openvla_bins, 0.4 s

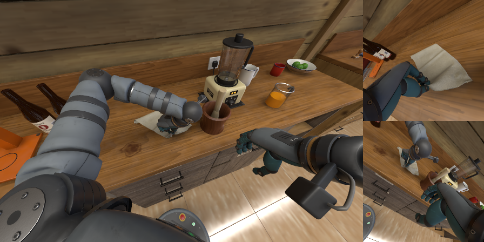R 178 102 320, 0 65 76, -34 -72 61, 44, tips 15 18 124, 21 76 125, 4 76 125, -12 77 122, -27 79 109. L -45 44 547, 0 65 76, 80 46 -39, 0, tips 15 -38 125, 25 -48 125, 7 -52 126, -10 -43 56, -22 -42 51. Camera 495, 0 -65 -76

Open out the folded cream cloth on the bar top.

128 128 128 128 128 128 116 128 128 128 128 128 128 128 128 128 128 128 128 128 128 128 137 140 131 123 130 120 0 128 128 128 128 128 128 128 128 128 128 128 128 128 128 128
